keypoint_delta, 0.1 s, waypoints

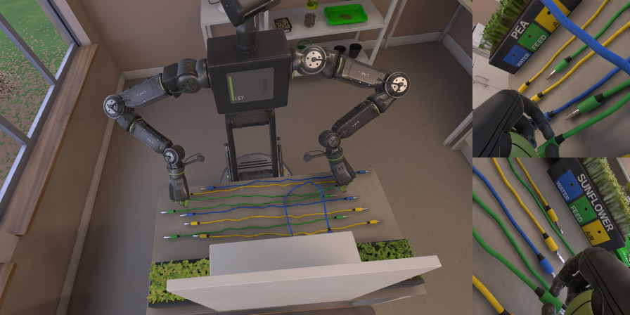R -322 1006 460, -23 97 -6, 28 1 -96, 1, tips 19 35 107, 18 57 108, 7 45 63, -10 43 56, -22 42 51. L 333 1008 504, 23 97 5, -27 1 96, 0, tips 18 -37 105, 19 -58 110, 7 -45 62, -10 -43 56, -22 -42 51. Base. Camera 1035, -8 83 55, 100 10 0

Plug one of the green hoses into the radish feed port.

R500499500500500495497500504t501522484i506479484m500500500r500500500l501499501 L502504495497503490495501490t501481488i506524479m500500500r500501500l501501500 B501500499
